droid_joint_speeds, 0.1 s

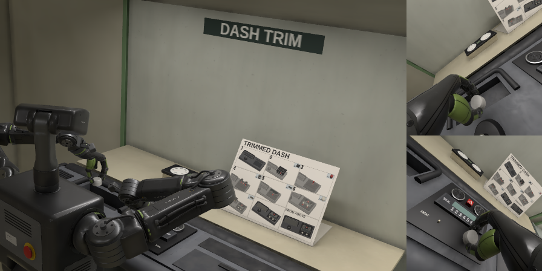R joints 110 25 -107 134 -120 85 -68, 380 -47 48, 3 -1 -100, 100 0 3, 27, tips 15 25 124, 24 68 125, 7 67 125, -10 42 56, -22 42 51. L joints 131 74 -121 126 74 -65 56, 441 292 111, 2 -4 -100, -100 0 -2, 27, tips 15 -25 124, 24 -67 125, 6 -67 125, -10 -43 56, -22 -42 51. Torso joints 367. Base. Camera -654 -979 887, 77 55 -33, 60 -79 8

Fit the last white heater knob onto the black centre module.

[-0.03, 0.01, -0.04, 0.01, -0.06, -0.01, 0.02, 0.87, 0.000, 0.000, 0.000, 0.000, 0.000, 0.000, 0.000, 0.000, 0.000, 0.000, 0.000, 0.000, 0.000, 0.000, 0.000, 0.00, 0.00, 0.00, 0.00, 0.00, 0.00, 0.00, 0.88, 0.000, 0.000, 0.000, 0.000, 0.000, 0.000, 0.000, 0.000, 0.000, 0.000, 0.000, 0.000, 0.000, 0.000, 0.000, 0.000, 0.000, 0.000, 0.00]
